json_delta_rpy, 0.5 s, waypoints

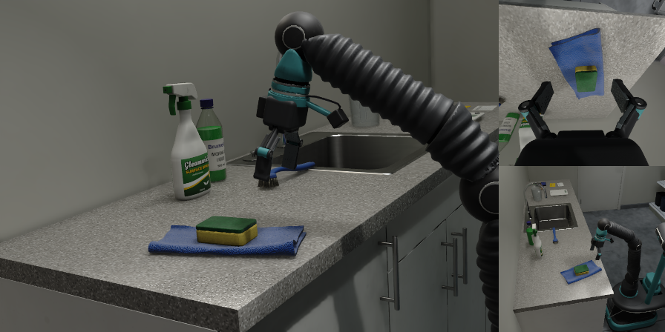R 455 109 1041, 23 7 -97, -11 99 4, 96. Camera -111 993 1282, 56 -80 -21, -83 -56 -8

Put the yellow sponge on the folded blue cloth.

{"done": true}
